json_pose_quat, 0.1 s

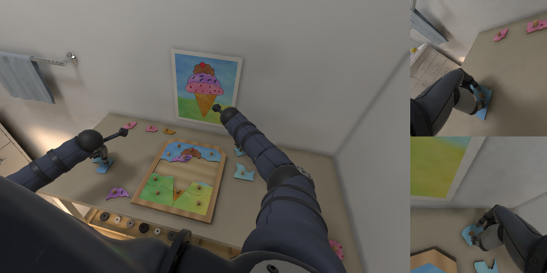R 695 -193 48, 0 -1 -100, 76 -65 0, 11, tips 15 28 124, 16 65 125, 6 44 74, -10 40 66, -21 39 59. L 478 324 22, 0 0 -100, -65 -76 0, 12, tips 15 -28 124, 15 -66 125, 6 -44 74, -10 -40 66, -22 -39 59. Base. Camera 62 -170 656, 71 16 -68, 25 -97 4
{"right": {"position": [0.695, -0.193, 0.048], "rotation": [0.003, 0.907, 0.421, -0.001], "gripper": 0.011, "thumb": [0.015, 0.028, 0.124], "index": [0.016, 0.065, 0.125], "middle": [0.006, 0.044, 0.074], "ring": [-0.010, 0.040, 0.066], "little": [-0.021, 0.039, 0.059]}, "left": {"position": [0.478, 0.324, 0.022], "rotation": [0.001, 0.939, -0.345, 0.000], "gripper": 0.012, "thumb": [0.015, -0.028, 0.124], "index": [0.015, -0.066, 0.125], "middle": [0.006, -0.044, 0.074], "ring": [-0.010, -0.040, 0.066], "little": [-0.022, -0.039, 0.059]}, "base": [0.000, 0.000, 0.000]}

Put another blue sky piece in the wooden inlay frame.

{"right": {"index": [0.015, 0.065, 0.125], "middle": [0.006, 0.044, 0.075], "little": [-0.021, 0.040, 0.059]}, "left": {"gripper": 0.008, "thumb": [0.015, -0.032, 0.124], "index": [0.016, -0.061, 0.125], "little": [-0.021, -0.039, 0.059]}}
